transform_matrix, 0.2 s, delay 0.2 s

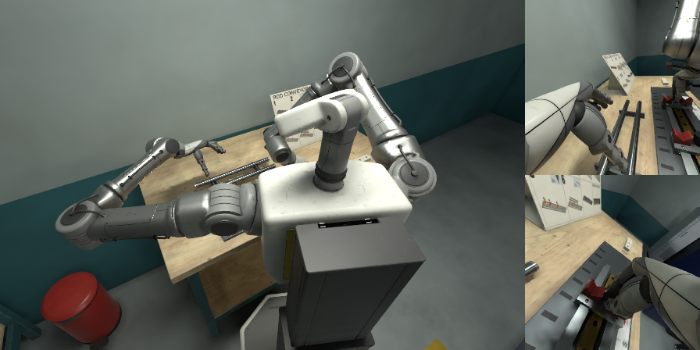R 453 -36 61, 0 0 -100, 41 -91 0, 0, tips 17 43 134, 25 57 135, 7 55 135, -11 46 61. L 506 303 144, -7 -57 -82, -83 49 -26, 104, tips 9 10 133, 25 -112 135, 6 -113 135, -11 -113 131. Base. Camera -350 192 815, 74 -8 -66, -11 -99 -1
right matrix: 0.912 0.409 0.001 0.453 0.409 -0.912 -0.002 -0.036 0.000 0.003 -1.000 0.061; gripper: 0.000; thumb: 0.017 0.043 0.134; index: 0.025 0.057 0.135; middle: 0.007 0.055 0.135; ring: -0.011 0.046 0.061
left matrix: -0.548 -0.833 -0.073 0.506 -0.661 0.486 -0.571 0.303 0.512 -0.265 -0.817 0.144; gripper: 0.104; thumb: 0.009 0.010 0.133; index: 0.025 -0.112 0.135; middle: 0.006 -0.113 0.135; ring: -0.011 -0.113 0.131
base: 0.000 0.000 0.000

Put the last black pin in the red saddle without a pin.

right matrix: 0.912 0.409 0.002 0.454 0.409 -0.912 -0.002 -0.037 0.001 0.002 -1.000 0.056; thumb: 0.014 0.049 0.132; index: 0.024 0.053 0.133; middle: 0.007 0.054 0.134; ring: -0.011 0.046 0.062
left matrix: -0.548 -0.833 -0.074 0.506 -0.661 0.486 -0.572 0.303 0.512 -0.265 -0.817 0.144
